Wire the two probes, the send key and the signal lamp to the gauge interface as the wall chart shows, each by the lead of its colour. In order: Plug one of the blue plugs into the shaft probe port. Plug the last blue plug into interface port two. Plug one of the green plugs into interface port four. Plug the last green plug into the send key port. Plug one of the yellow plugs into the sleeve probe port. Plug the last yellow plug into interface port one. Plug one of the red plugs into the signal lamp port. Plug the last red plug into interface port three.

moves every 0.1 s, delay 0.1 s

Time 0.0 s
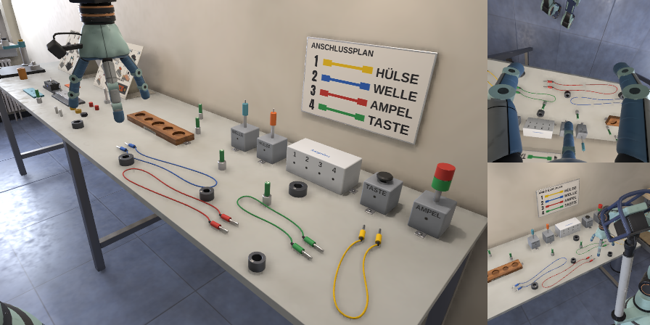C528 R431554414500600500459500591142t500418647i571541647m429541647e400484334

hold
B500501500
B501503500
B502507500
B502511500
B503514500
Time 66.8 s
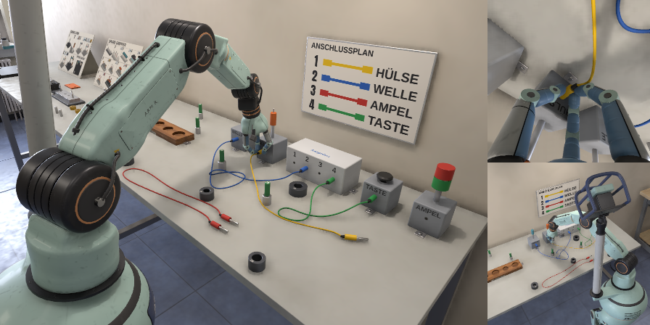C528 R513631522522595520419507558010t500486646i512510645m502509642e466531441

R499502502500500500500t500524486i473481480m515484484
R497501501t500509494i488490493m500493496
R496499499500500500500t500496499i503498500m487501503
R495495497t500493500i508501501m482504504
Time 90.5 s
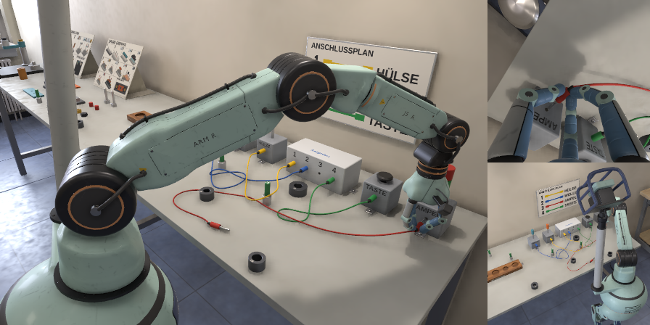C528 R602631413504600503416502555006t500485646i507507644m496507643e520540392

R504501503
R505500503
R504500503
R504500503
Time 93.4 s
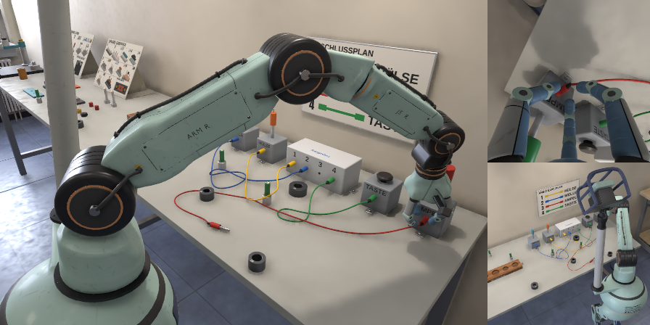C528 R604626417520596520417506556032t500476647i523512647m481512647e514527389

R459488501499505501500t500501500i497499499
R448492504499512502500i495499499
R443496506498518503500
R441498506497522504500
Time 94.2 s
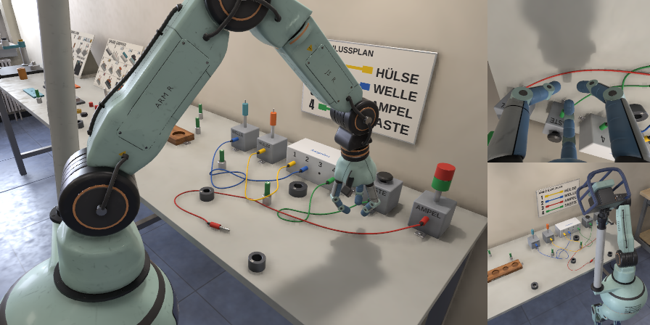C528 R563621421519598507451504587030t500477647i520512647m480512647e489503392

R447505507499528506500
R447503507499527505500
R446502506500527505500
R445502505501527506500
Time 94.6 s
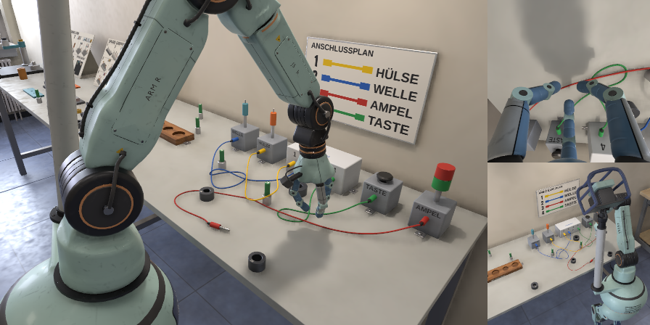C528 R536623424513599498496502600030t500477647i520512647m480512647e477496394

R444502506502528506500
R445502506502528505500
R445502505502527505500
R443502505502525505500
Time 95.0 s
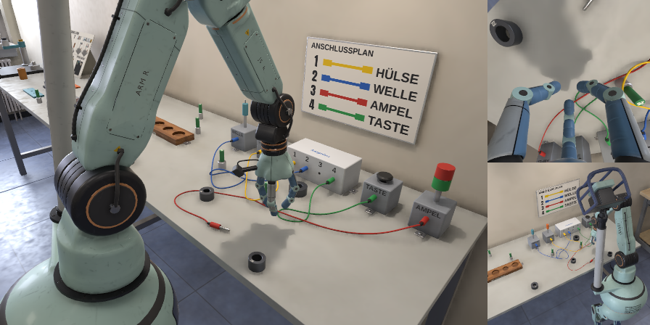C528 R511624427505600497537501593030t500477647i520512647m480512647e468492393

R444501505503522504500
R447501504502517503500
R454502504502511503500
R469508503
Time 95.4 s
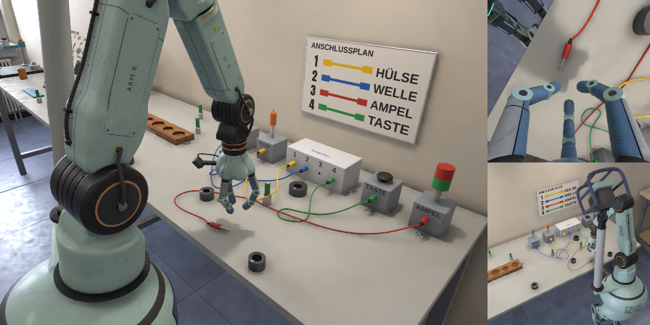C528 R490625429502600499562500579030t500477647i520512647m480512647e461489391

R485513503
R495513502500501501500
R499510500
R500506499
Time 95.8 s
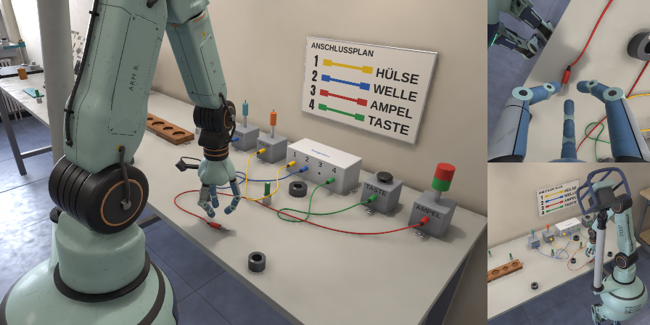C528 R481630430500600500566500576030t500477647i520512647m480512647e461490395

hold
hold
hold
R497505501500494500500
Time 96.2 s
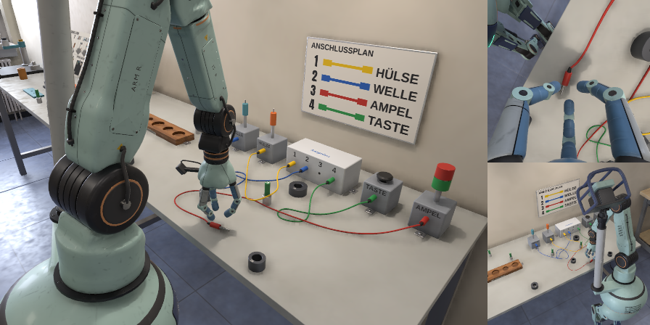C528 R481631430500600500565500576030t500477647i520512647m480512647e462490395

R494511502500488500500
R493513503500486500500
R494512503500487500500
R496513501500492500500
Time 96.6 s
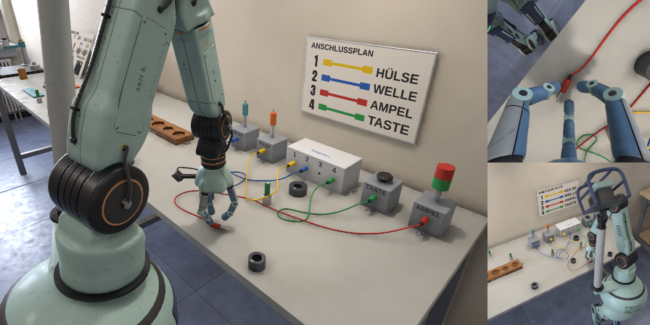C528 R478635431500600500552500585030t500477647i520512647m480512647e463492399

R499513499
R500510499
R500507499t500505500i496498500m504497500
R500504499
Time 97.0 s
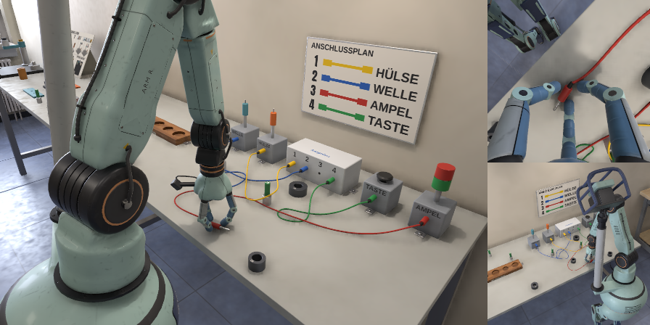C528 R478640431500600500548500588030t500477647i520511647m481512647e466495404

R500504499t500505500i496498500m504497500
R500505500t500505500i496497500m504497500
R500506500t500505500i496497500m504497500
R500506501t500505500
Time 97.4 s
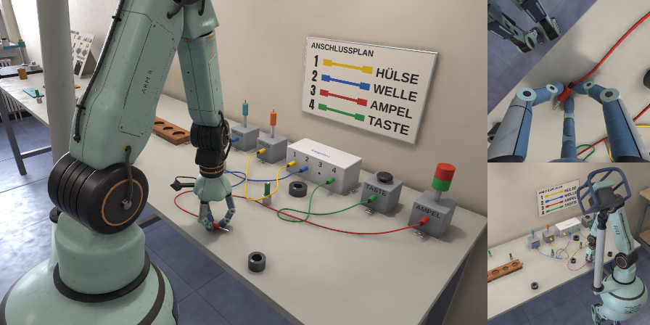C528 R478640430500600500548501588018t500483647i515509646m486509646e467495405

Rt500499500i496498500m499500500
R502507502t500505498i494496497m506496497
Rt500517492i481489488m520488488
Rt500527485i470483477m531482477
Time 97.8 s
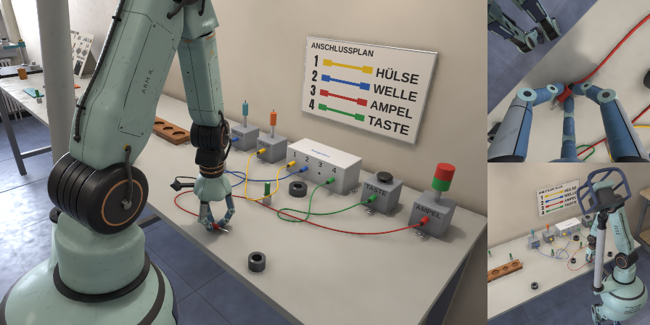C528 R477640430499600499548501588012t500483646i511507645m490507645e467495405

Rt500529482i469481473m530481474
Ri472482475m524482478
Rt500528483
hold
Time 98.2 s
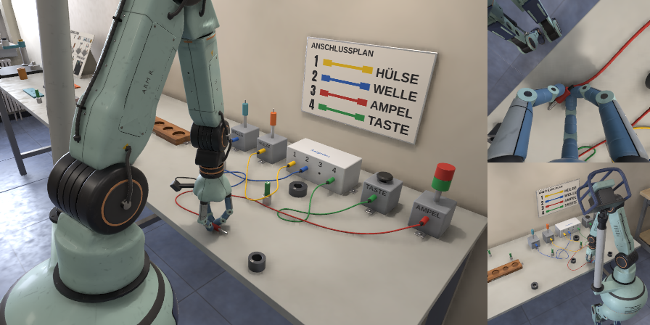C528 R477640430499600499548501588006t500485645i508507644m496507642e467495405

hold
R502501501
R502497500500500500500
R500492499
R499488500t500523488i478484482m518485485
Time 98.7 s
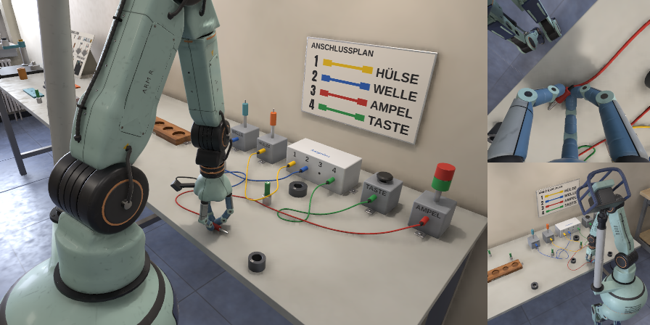C528 R478640430499600499548502588006t500485645i508507644m496507642e466494403

R500483502t500520490i481486485m514487488
R502477504500499500500
R505469509500497500500
R506462515500495500500t500522488i479485484m517486486
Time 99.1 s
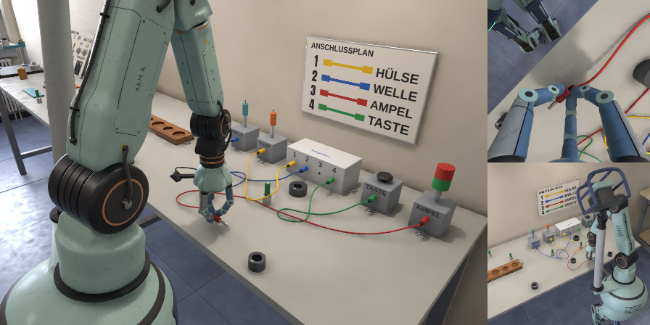C528 R478631431499600499547501588007t500484646i508507644m496507642e460490395

R506457520500492500500t500525485i476484480m520484483
R506456522500490500500t500527483i473482476m522483479
R506458525500487500500t500528482i472481474m524482477
R506462528499485500500
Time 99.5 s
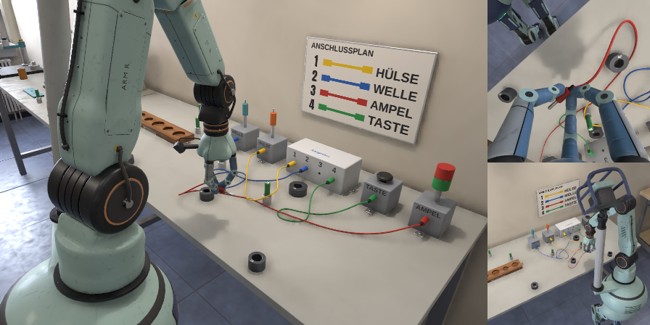C528 R481614439500600499537501593006t500485646i508507644m496507643e455487387

R508467532499484500500t500528482
R511472537500484500500
R512479540500484499500
R512485543500484499500
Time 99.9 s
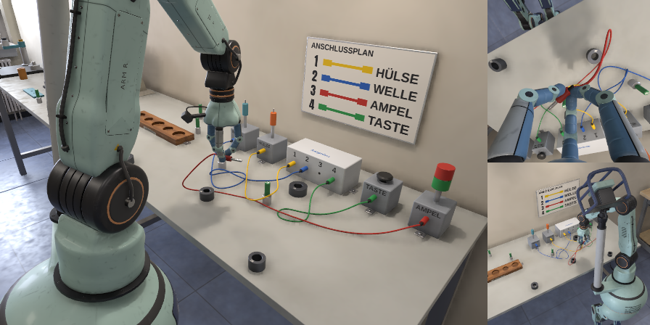C528 R486598455501600499511501599006t500485646i507507644m496507643e455487391

R511491543500484500500
R511495543501484500500t500526484i475483478m521483480
R513499542501484499500t500527483i474482476m522482479
R517501540501484499500t500528482i472481474m523481477
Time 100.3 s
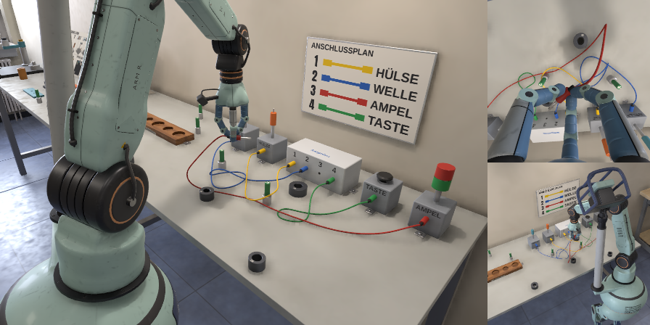C528 R491594473501600499487501599006t500485646i507507644m496507643e460493405

R524500536501484499500
R530499529501484499500
R537499514501484499500
R541500498501484499500
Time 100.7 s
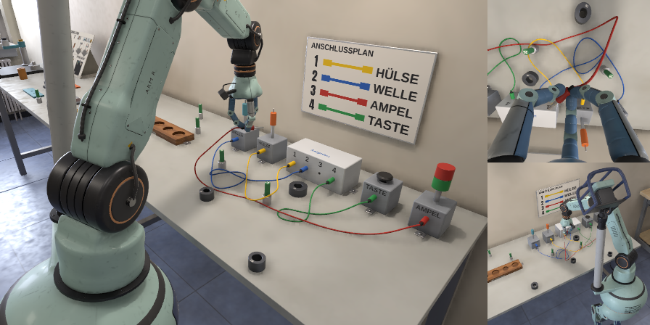C528 R503594487502600500463501593006t500485646i507507644m496507643e467500415

R541502485501484499500
R538506478501484499500
R535514478501484499500
R532521480500485499500
